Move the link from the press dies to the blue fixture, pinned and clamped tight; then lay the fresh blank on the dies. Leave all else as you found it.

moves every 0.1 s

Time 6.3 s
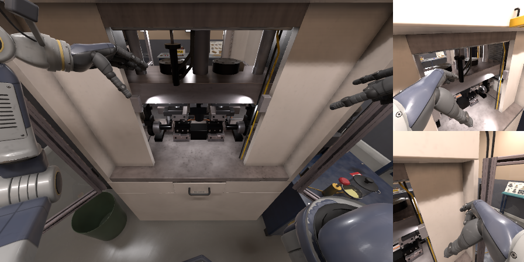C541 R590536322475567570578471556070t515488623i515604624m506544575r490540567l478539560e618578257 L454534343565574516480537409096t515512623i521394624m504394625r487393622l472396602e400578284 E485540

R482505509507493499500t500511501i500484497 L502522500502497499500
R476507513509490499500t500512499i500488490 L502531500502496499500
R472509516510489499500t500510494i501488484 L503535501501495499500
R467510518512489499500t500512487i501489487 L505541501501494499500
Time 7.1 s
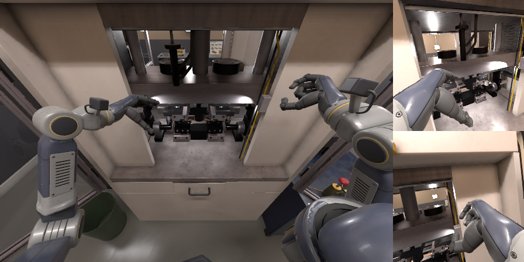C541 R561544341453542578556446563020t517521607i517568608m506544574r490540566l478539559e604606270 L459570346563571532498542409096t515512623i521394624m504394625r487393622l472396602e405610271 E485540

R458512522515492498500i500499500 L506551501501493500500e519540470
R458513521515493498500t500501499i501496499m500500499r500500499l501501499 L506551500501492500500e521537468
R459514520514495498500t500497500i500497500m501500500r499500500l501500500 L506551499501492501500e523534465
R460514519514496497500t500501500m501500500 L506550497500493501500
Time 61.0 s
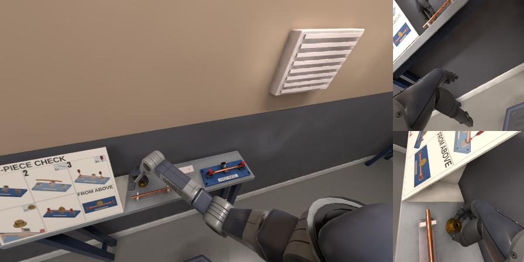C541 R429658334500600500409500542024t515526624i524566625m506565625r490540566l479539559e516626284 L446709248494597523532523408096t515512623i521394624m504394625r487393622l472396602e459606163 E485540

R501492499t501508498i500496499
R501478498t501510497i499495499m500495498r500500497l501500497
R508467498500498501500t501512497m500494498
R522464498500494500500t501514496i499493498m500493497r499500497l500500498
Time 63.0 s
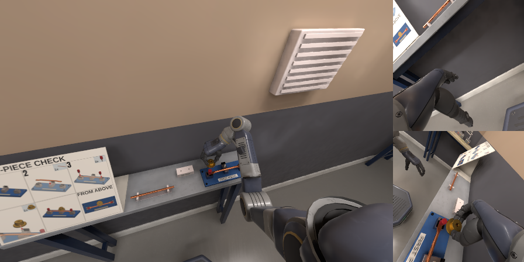C541 R515636347500600501401500489022t515527624i524565625m506563625r490542556l478541551e552626293 L446709248494597523532524408096t515512623i521394624m504394625r487393622l472396602e459606163 E485540

R549505509499495500500e543488504
R539508506e534491499
R525507503e522495497
R510503501e510498498
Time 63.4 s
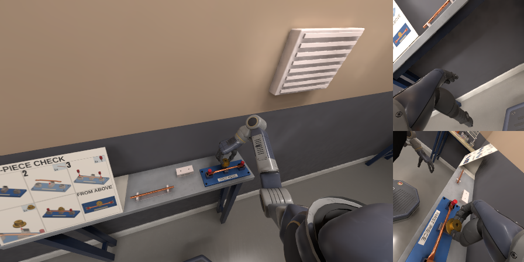C541 R535640351500600500402500483022t515527624i524565625m506563625r490542556l478541551e566622293 L446709248494597523532524408096t515512623i521394624m504394625r487393622l472396602e459606163 E485540

hold
hold
hold
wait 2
R499498498
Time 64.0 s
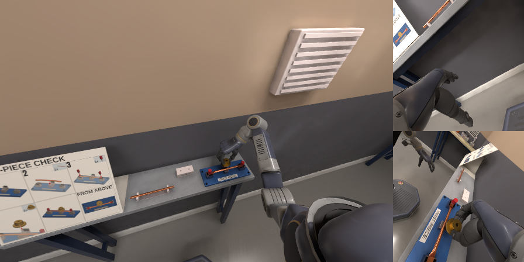C541 R536640351500600500402500483022t515527624i524565625m506563625r490542556l478541551e567622293 L446709248494597523532523408096t515512623i521394624m504394625r487393622l472396602e459606163 E485540

hold
hold
hold
R499505499498500500500e504498500
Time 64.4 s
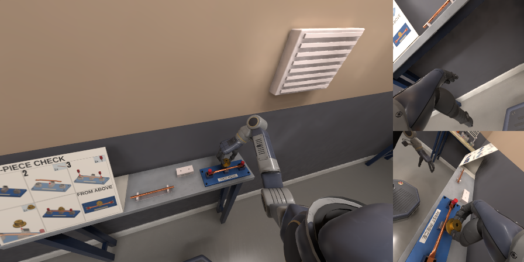C541 R536640351500600499402500483022t515527624i524565625m506563625r490542556l478541551e567622293 L446709248494597523532523408096t515512623i521394624m504394625r487393622l472396602e459606163 E485540

R498511499496500501500e507496500
R499511499496500501500e507497499
R499508499499501500500e506499498
R500503499500508500500e506503492
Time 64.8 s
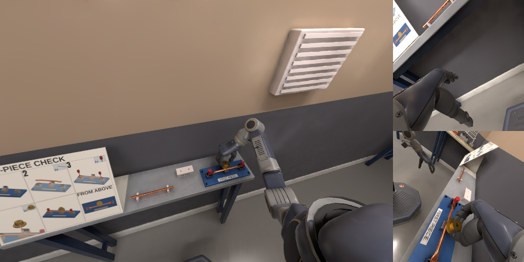C541 R535645351499600495401498485022t515527624i524565625m506563625r490542556l478541551e570622292 L446709248494597523532523408096t515512623i521394624m504394625r487393622l472396602e459606163 E485540

R500500499500515500500
R500500499500518500500
R500500499500519500500
R500500499500519500500
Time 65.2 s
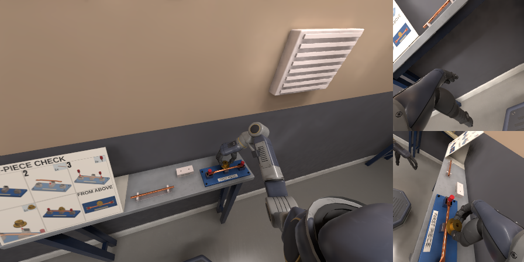C541 R535645351498600495401498512022t514527624i524565625m506563625r490542556l478541551e569625287 L446709248494597523532524408096t515512623i521394624m504394625r487393622l472396602e459606163 E485540

R500500499500519500500
R500500499501518500500
R500500499501518500500
R500500499500519500500
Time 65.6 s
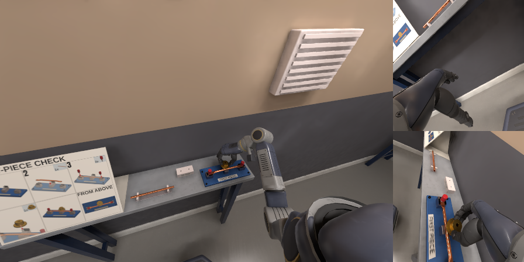C541 R535645351496600497408498539022t514527624i524565625m506563625r490542556l478541551e567630280 L446709248494597523532524408096t515512623i521394624m504394625r487393622l472396602e459606163 E485540

R500500499500519500500
R500500499500518500500
R500500499500518500500
R500500499500518499500
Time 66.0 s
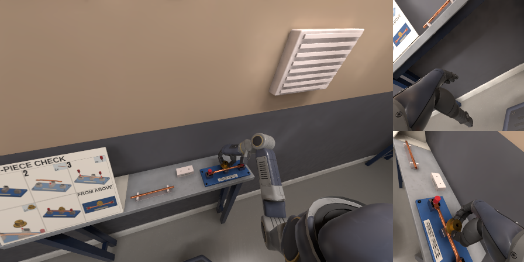C541 R536645351495600498423498564022t514527624i524565625m506564625r490542556l478541551e563633274 L446709248494597523532524408096t515512623i521394624m504394625r487393622l472396602e459606163 E485540

R500500499500519499500
R500500498500519500500
R500500498500517500500
R500500499500510500500
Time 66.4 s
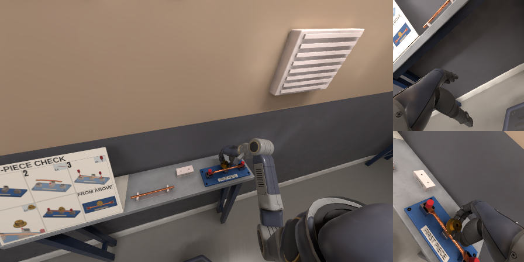C541 R536645351495600499442498581022t514528624i524565625m506564625r490542556l478541551e559636269 L446709248494597523532524408096t515512623i521394624m504394625r487393622l472396602e459606163 E485540

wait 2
Rt502514497i499492498m500493498
Rt501505499i500497499m500498499
Rt500499500i500501500m500501500
Rt500498500i500502500m500502500
Rt500497500i499503500m500503500
Rt500496500i500504500m500504500
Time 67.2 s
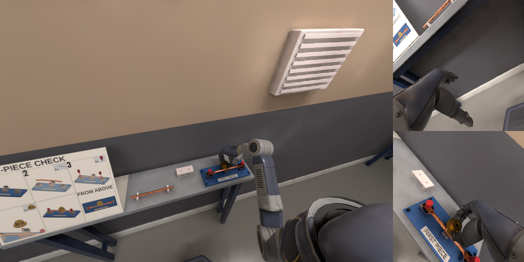C541 R536645351495600499442498582026t514525624i524567626m506566625r490542556l478541551e558636268 L446709248494597523532524408096t515512623i521394624m504394625r487393622l472396602e459606163 E485540

Rt501489500i499513500m500514500r500500503l500500503
Rt501485500i500516500m500520500r500499504l500499503
Rm500521499r500498507l501498506
Rm500508500r500499504l500499504
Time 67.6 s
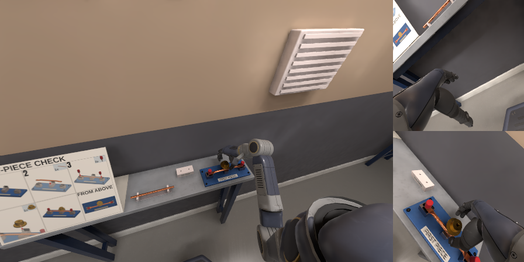C541 R536645351495600499442498582060t515510624i524583626m506588625r490541562l479540556e558636268 L446709248494597523532524408096t515512623i521394624m504394625r487393622l472396602e459606163 E485540

Rm500499500r500500504l500500503
Rr500500502l500500502
R500500498501500500500r500500502
R501501496505500502500r500500502
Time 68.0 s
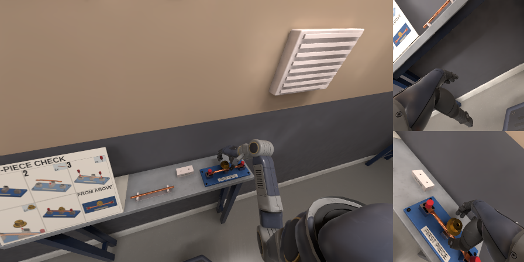C541 R536645351495600500442497582060t515509624i524584625m506584625r490541564l478540558e558636268 L446709248494597523532524408096t515512623i521394624m504394625r487393622l472396602e459606163 E485540

R503502493509501505500r500500502l500500501
R505504490512501507500r500499501
R505504490513500506500
R504503491512500505500l501499501
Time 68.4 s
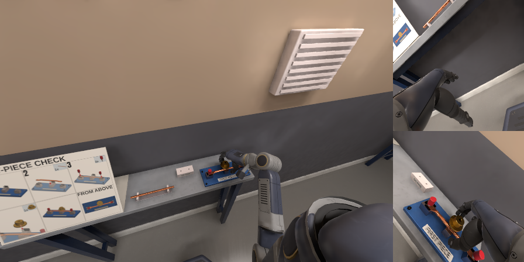C541 R537647348486597518444477580060t515509624i524584625m506584625r490540566l478540559e551639256 L446709248494597523532524408096t515512623i521394624m504394625r487393622l472396602e459606164 E485540

R505503493510501505500
R511502498506500503500
R517501501502500501500
R520500500
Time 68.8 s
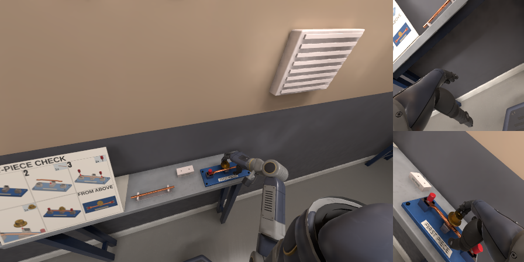C541 R542648347482595525445469578064t515509624i526592625m506585625r490540566l479539560e547640250 L447709248494597523532523408096t515512623i521394624m504394625r487393622l472396602e460606163 E485540

R519499495i498493500
R513499488i497488500
R505499483i499485500
R494499480i501484500
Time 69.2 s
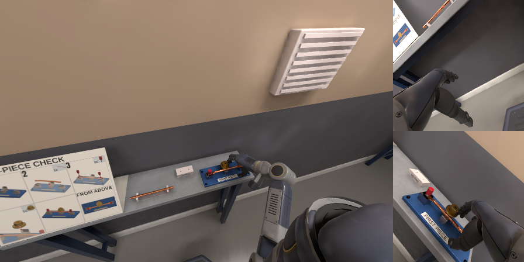C541 R546647343483595526447469579060t515509624i520583625m506584625r490540566l479539560e544640249 L446709248494597523532524408096t515512623i521394624m504394625r487393622l472396602e458606163 E485540

R485500480i502489500
R479500486
R479500492i501504501
R478502498i501506501m502505501
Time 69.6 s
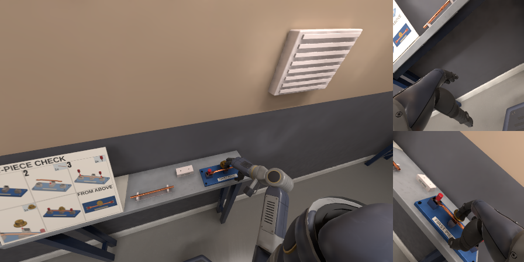C541 R540647339483595527447468578053t515509624i523579625m505576623r490540566l479539560e539639244 L446709249494597523532524408096t515512623i521394624m504394625r487393622l472396602e459606164 E485540

R481503504i501506500m502509502
R487503511m502513503
R495503518m501515503
R505503520i500501500m500515502
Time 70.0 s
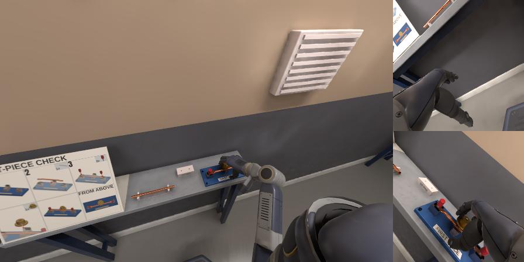C541 R536647343482595526445469578061t515509624i523584625m509587626r490540566l479539560e542640245 L447709249494597523532524408096t515512623i521394624m504394625r487393622l472396602e460606164 E485540

R513502519m499509500
R518500513m498502499
R519499507m498497499
R518499501m499494499
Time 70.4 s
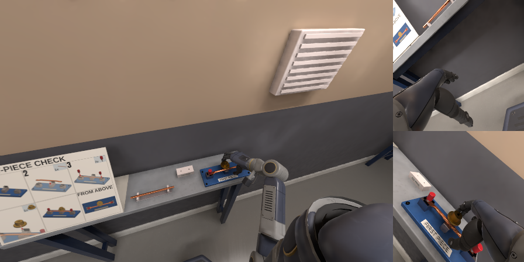C541 R541648347482595525445469578067t515509624i525591625m507591625r490540566l479539560e546640250 L446709248494597523532523408096t515512623i521394624m504394625r487393622l472396602e459606163 E485540

R517499495i498492501m500493500
R512499488i499489501
R505499482i500485501
R494500480i501484500
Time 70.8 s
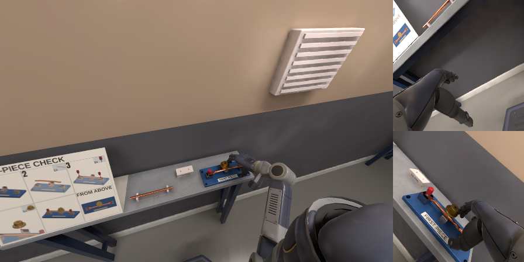C541 R546647343483595526447469579062t515509624i520587625m507584625r490540566l479539560e544640249 L446709248494597523532523408096t515512623i521394624m504394625r487393622l472396602e458606163 E485540

R485500480i502487500
R477500484
R478500491i502503500
R478502497i501507500
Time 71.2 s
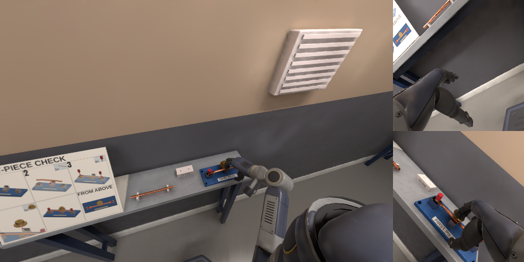C541 R540647339483595527447468579053t515509624i523578625m505576624r490540566l479539560e539639244 L446709249494597523532524408096t515512623i521394624m504394625r487393622l472396602e459606164 E485540

R480503504i501507500m502509501
R487504512m501513502
R496503517m500514502
R506502519m499513502
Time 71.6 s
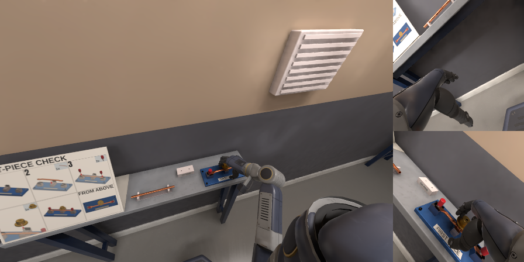C541 R536648343482595526445469578062t515509624i524584625m508588625r490540566l479539560e542640245 L447709248494597523532524408096t515512623i521394624m504394625r487393622l472396602e460606164 E485540

R512501518m498507501
R510500510m498501500
Rm499497500
Rm500494499
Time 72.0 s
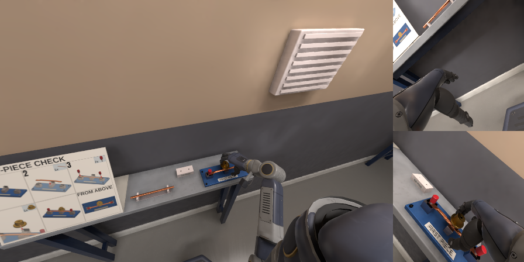C541 R538648346482595525445469578064t515509624i525586625m506590626r490540566l479539560e545640249 L446709248494597523532524408096t515512623i521394624m504394625r487393622l472396602e459606163 E485540

Rm500494499
R502499501i499498500m500495499
R509499503m500495500
R516500504i498498500m500495500
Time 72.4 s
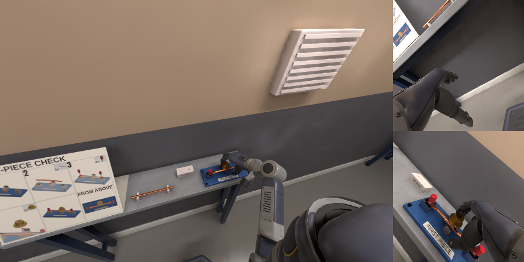C541 R540648347482595525445469578063t515509624i525589625m506585625r490540566l479539560e546640250 L446709248494597523532523408096t515512623i521394624m504394625r487393622l472396602e459606163 E485540

R519500500i498496500
R518500494i497492500m500499500
R512499488i498488501m500501500
R504499483i500485501
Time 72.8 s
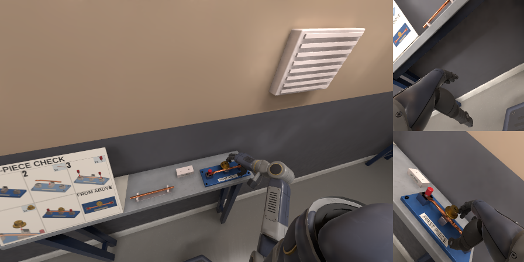C541 R546648345483595526447469579062t515509624i520589625m506583625r490540566l479539560e546640250 L446709248494597523532523408096t515512623i521394624m504394625r487393622l472396602e459606163 E485540

R494499480i501486500
R485500481i502491500
R480500486
R479500491i502505500
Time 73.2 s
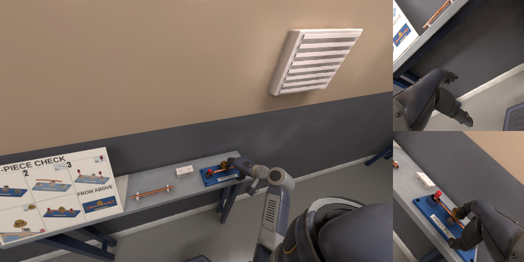C541 R542648340483595526447469579054t515509624i522577625m504578624r490540566l479539560e540640245 L446709248494597523532524408096t515512623i521394624m504394625r487393622l472396602e459606164 E485540

R478501497i502507500m502505501
R480503504m502509502
R486504511m502513502
R494504517i500501500m501516503
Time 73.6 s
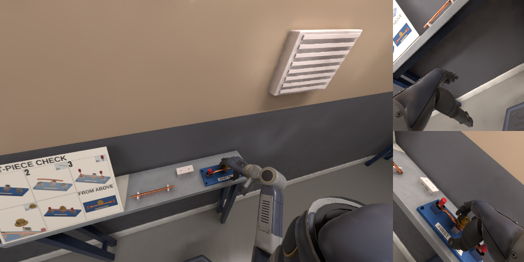C541 R536648341482595526446468578057t515509624i524584625m508580624r490540566l479539560e540639244 L446709249494597523532524408096t515512623i521394624m504394625r487393622l472396602e459606165 E485540

R505503520m500516502
R514501519m499509501
R518500513m498502500
R518499507m499497500
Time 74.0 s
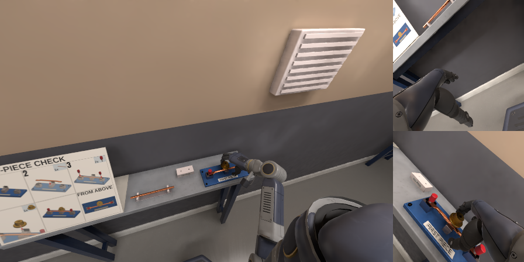C541 R540648347482595525445469578067t515509624i525589625m507592626r490540566l479539560e545640249 L446709248494597523532523408096t515512623i521394624m504394625r487393622l472396602e459606163 E485540

R519499500m499493499
R517499495i498492500m500493499
R512499488i498488500
R505499482i499485501m500498500
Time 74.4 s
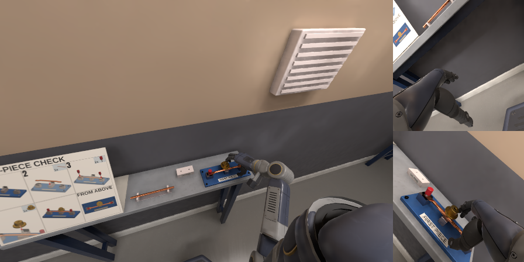C541 R546648345483595526447469579065t515509624i521592624m507585625r490540566l479539560e546640249 L446709248494597523532523408096t515512623i521394624m504394625r487393622l472396602e459606162 E485540

R495499479i501484501
R485499480i501488500
R477501484i502493500
R479500491i502502500
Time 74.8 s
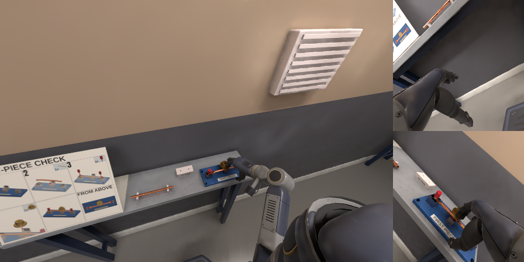C541 R542648340483595526447469579054t515509624i522577625m505579624r490540566l479539560e540640245 L446709248494597523532524408096t515512623i521394624m504394625r487393622l472396602e459606164 E485540

R478502498i502506500
R480503504i502507500m502509501
R486504511m502513502
R495504517i500502500m501516503
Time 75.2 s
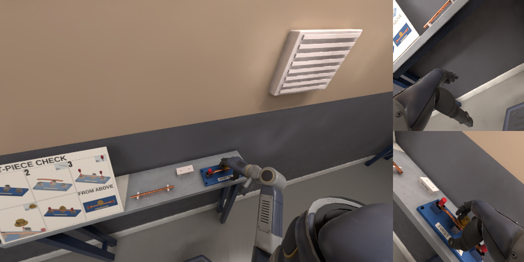C541 R535648341482595526446469578058t515509624i524584625m508580624r490540566l479539560e540639244 L446709249494597523532524408096t515512623i521394624m504394625r487393622l472396602e459606164 E485540

R506503520m500515502
R514501519m499508501
R518500513m498501500
R519499506m498497500
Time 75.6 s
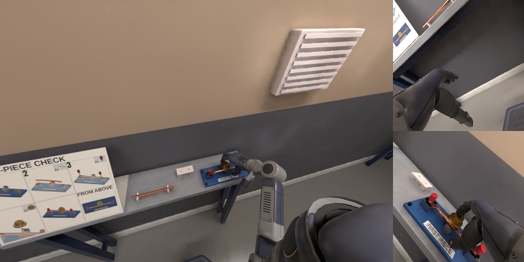C541 R540649347482595525445469578067t515509624i525589625m507592626r490540566l479539560e545640249 L446709248494597523532523408096t515512623i521394624m504394625r487393622l472396602e459606163 E485540

R522499501m499494499e509500506
R523499495i498492500m500493499
R517499484i498488501
R503499474i499488501m500498500
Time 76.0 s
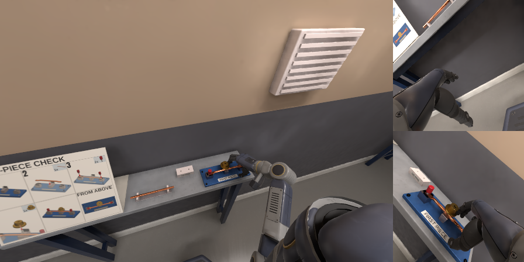C541 R548649345482595525446469578061t515509624i523585625m507585625r490540566l479539560e546640249 L446709248494597523532523408096t515512623i521394624m504394625r487393622l472396602e459606163 E485540

R488499473i500494500
R477499478i501500500
R471500489i501503500
R472500500i501504500
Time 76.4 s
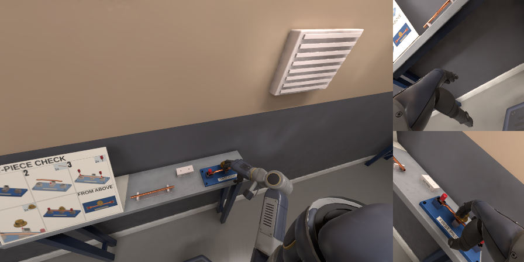C541 R538648337482595526446469578059t515509624i524582625m506584625r490540566l479539560e537639242 L446709248494597523532524408096t515512623i521394624m504394625r487393622l472396602e459606164 E485540

R479500512i500503500
R489500521
R504500524
R514500521
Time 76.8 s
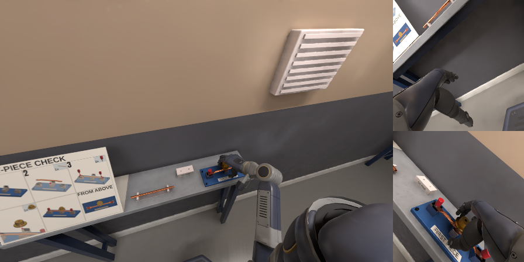C541 R535648345482595525445469578061t515509624i524584625m507586625r490540566l479539560e543640246 L446709248494597523532524408096t515512623i521394624m504394625r487393622l472396602e459606163 E485540

R513499513
hold
hold
hold
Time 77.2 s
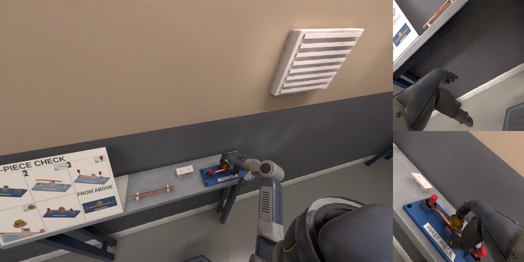C541 R538648347482595525446469578060t515509624i524584625m506585625r490540566l479539560e546640249 L446709248494597523532524408096t515512623i521394624m504394625r487393622l472396602e459606163 E485540

R498499501497496497500t500505500i500496500m500496500
R497498504494493494500t500506500i500495500m500495500
R497497505492492493500i500495500m500495500
R497496505492491492500t500504500i500495500m500495500
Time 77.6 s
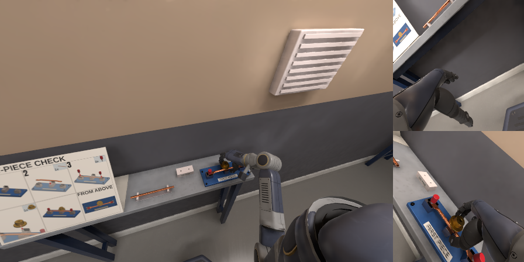C541 R537648349489598515436481574050t515514624i524579625m506580625r490540566l479539560e552639256 L446709248494597523532524408096t515512623i521394624m504394625r487393622l472396602e459606163 E485540

R496496505492490492500t500504500i500495500m500495500e526493529
R495497505492490493500t500503500i500499500m500499500
R496497504492492493500t501510499i500496499m500496499r500501498l500501498
R496498504494490494500t501517498i499492499m500493499r500500497l500500497
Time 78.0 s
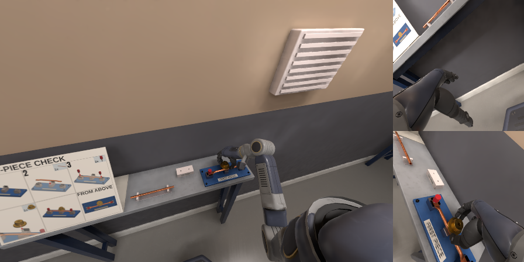C541 R536646350499600502425498566039t515521624i524575625m506575624r490540565l479539559e562635268 L446709248494597523532524408096t515512623i521394624m504394625r487393622l472396602e459606163 E485540

R498499502497473496500t501518496i499490498m500491498l501500497
R499499500499456499500t499494501i500502501m500502501r500500502l500500502
R500499499500448501500t499491501i501506501r500500502l500500502
R500499499500447501500t499490501i501507501m500503501
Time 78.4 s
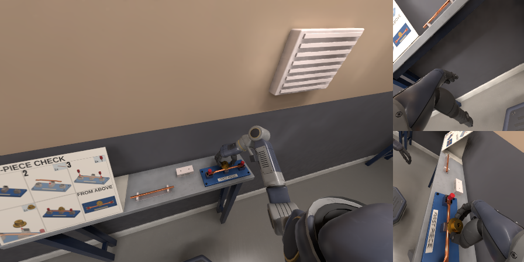C541 R535646351500600500400500506040t515520624i524575625m506575625r491540565l479539559e570627282 L446709248494597523532524408096t515512623i521394624m504394625r487393622l472396602e459606163 E485540

R499499500500446500500t500495500i501502500r500500501e516465542
R499499500500450500500t500499500e519459539
R500499499500470500500t500501500i500499500m500499500
R501499499500490501500m500499500e505490507
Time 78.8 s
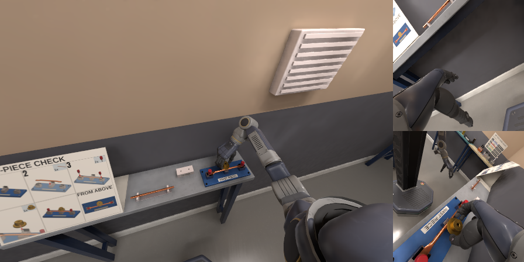C541 R536646351501600500413500451044t515517624i524576625m506576625r491540566l479539559e577613297 L446709248494597523532523408096t515512623i521394624m504394625r487393622l472396602e459606163 E485540

R500499498t500501500
hold
Rt500504500i500496500m500496500
Rt500505500i500495500m500495500
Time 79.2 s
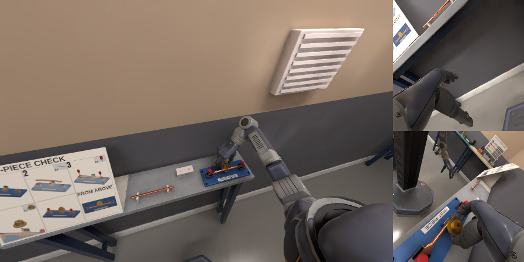C541 R535646351500600500413499450041t515518624i524575625m506574625r491540566l479539559e577613298 L446709248494597523532524408096t515512623i521394624m504394625r487393622l472396602e459606163 E485540

Rt500505500i500495500m500495500
Rt500504500i500495500m500498500
Rt500504500i500495500m500500499
Rt500504500i500495500
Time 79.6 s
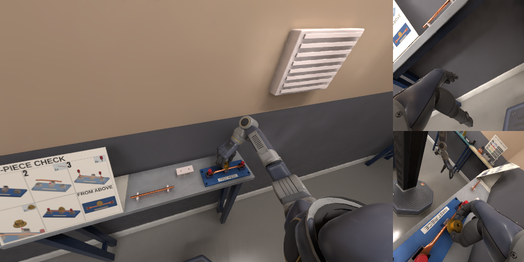C541 R535646351500600500413499450030t515524624i524568626m506572625r491540566l479539559e577613298 L446709248494597523532524408096t515512623i521394624m504394625r487393622l472396602e459606163 E485540

Rt500505500i500499500
Rt500501499i499498499
Rt501512497i499493498m500494499r499500499l500500499
Rt502524492i498486496m500488497r500500497l500500498
R500500499501504499500t503532488i498482495m499484495l501500497
R500500499501522499500t503529489i498484495m499486495r500500497e512508483
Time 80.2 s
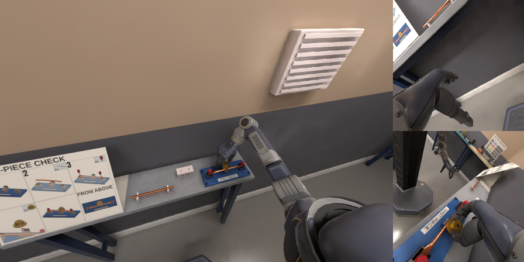C541 R535646351500600500412500452029t514525624i524567626m506571625r490540564l479539557e577613297 L446709248494597523532524408096t515512623i521394624m504394625r487393622l472396602e459606163 E485540

R500500499500542500500t503525492i498487496m499489496r500500497l501501497
R500500500500552500500t504528491i497486496m500487496
R500500500500554499500t505531489i497484495m500485495r500500497l500500498e494530456
R500500500500554499500t505532488i497483495r500500497l500500498
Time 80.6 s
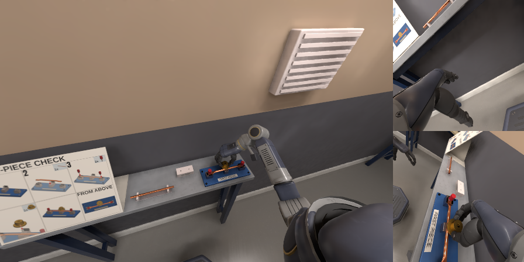C541 R535646351500600499402500520029t513526624i525567626m506572625r490540561l479540554e579624281 L446709248494597523532524408096t515512623i521394624m504394625r487393622l472396602e459606163 E485540

R500500499500554499500l500500498e474529461
R500501500501554500500t504531488i496478493m500489496r500501498l500501498
R500500500501553499500
R500500500500553499500
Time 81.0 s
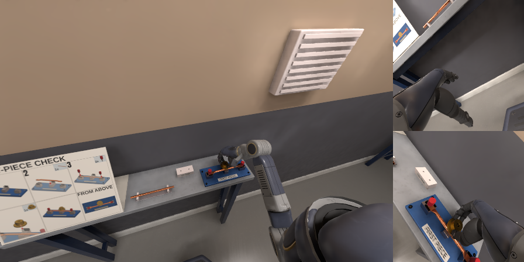C541 R535646351500600500447500585023t514529624i526568626m507566624r491540558l479540552e566635267 L446709248494597523532524408096t515512623i521394624m504394625r487393622l472396602e459606164 E485540

R500501500500553499500m499488496r499501499l500501499
R500501500500553499500
R501501499499553499500e494498516
R501501499499554500500r500501499
